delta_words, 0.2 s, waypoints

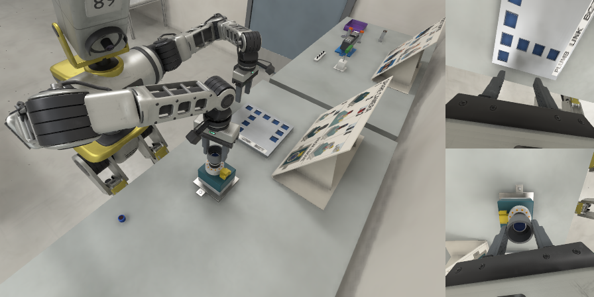R 6 524 425, -1 100 0, -90 0 44, 47. L 108 558 752, 0 100 0, -57 0 -82, 58. Base. Camera 665, 4 76 65, 100 -5 0

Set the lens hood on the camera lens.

R open 24 L right 0 tipaway 0 B499500500
